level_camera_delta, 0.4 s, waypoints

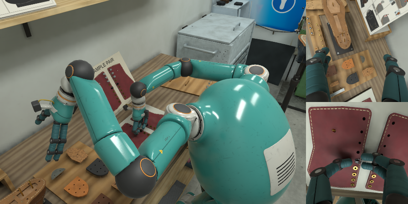R -63 763 824, 0 100 0, 38 0 92, 18, tips 0 -19 129, 12 16 131, -12 17 131. L -319 482 489, -54 82 -18, -55 -19 81, 126, tips 0 75 145, 12 -74 147, -12 -74 147. Base. Camera 1611, 0 58 81, 100 0 0

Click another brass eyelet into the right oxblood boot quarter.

R506472505500500500505t500498500i500503500m500503500 L500500500 B500500500
